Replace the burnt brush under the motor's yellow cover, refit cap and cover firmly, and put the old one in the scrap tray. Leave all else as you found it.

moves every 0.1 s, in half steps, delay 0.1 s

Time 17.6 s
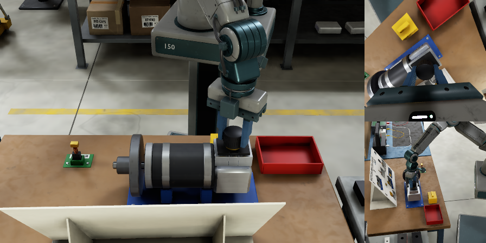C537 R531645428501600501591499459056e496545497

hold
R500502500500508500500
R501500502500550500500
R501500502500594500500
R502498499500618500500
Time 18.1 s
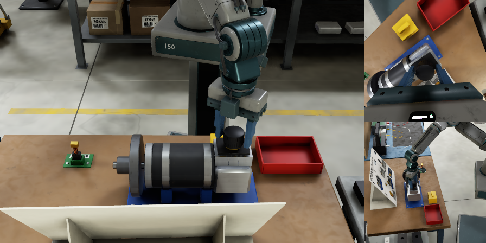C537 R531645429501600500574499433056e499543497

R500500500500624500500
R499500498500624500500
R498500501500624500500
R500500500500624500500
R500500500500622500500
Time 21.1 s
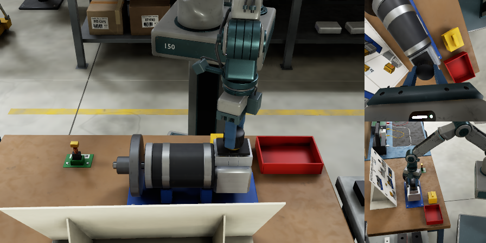C537 R531644427499600501522499598041e537538501

R497502499500376500500
R497502499500374500500
R499502498500374500500
R499500498500376500500
R499500498500376500500
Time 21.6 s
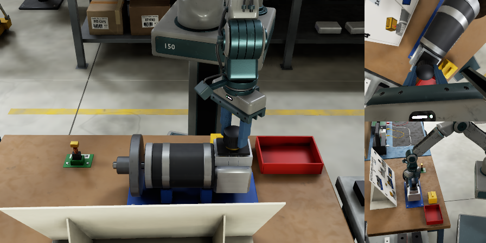C537 R533644427498600500423499563041e527536501

R499500498500376500500
R499500498499376498500
R499500498500376500500
R499502498500374500500
R501502497500376500500
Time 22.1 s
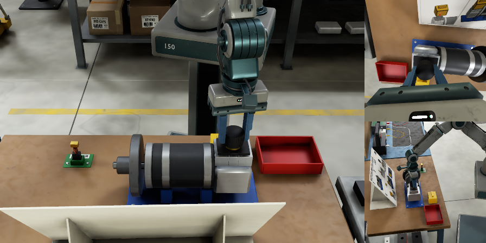C537 R533644428499600498409499459041e517537500

R501502497500376500500
R501502497500376500500
R502502499500376500500
R502502499500376500500
R502502499500376500500
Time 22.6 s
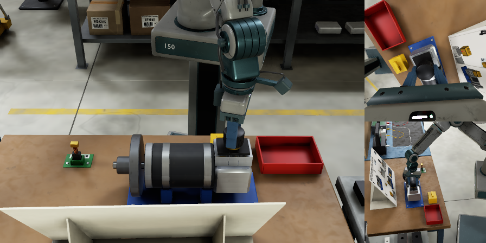C537 R532644429501600499495499400041e507539499

R500502500500376500500
R500502500500376500500
R500502500500376500500
R500502500500384500515
R500502500500426500500
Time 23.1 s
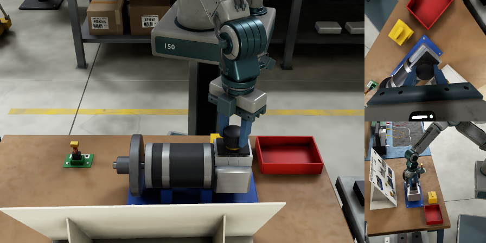C537 R531644429501600501586499449056e497544497

R500500500500470500500
hold
hold
hold
R500500500500550500500
R500502500500598500500
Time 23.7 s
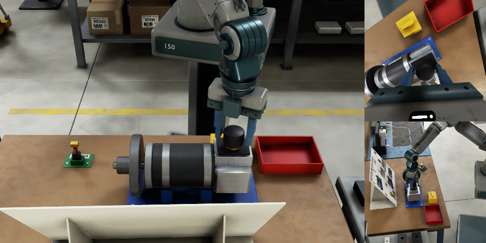C537 R531644429501600501592499461056e496544497

R502500499500622500500
R500500500500624500500
R500498500500624500500
R500500500500622500500
R500500500500622500500
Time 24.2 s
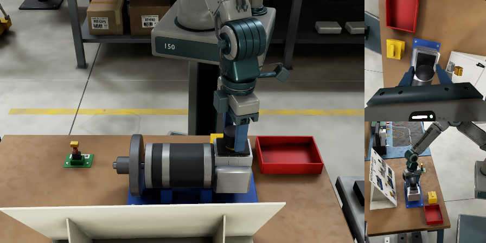C537 R532644429502600499506499400056e507539498

R500500500500624500500
R501500502500624500500
R500500500500622500500
R500500500500622500500
R500500500500624500500
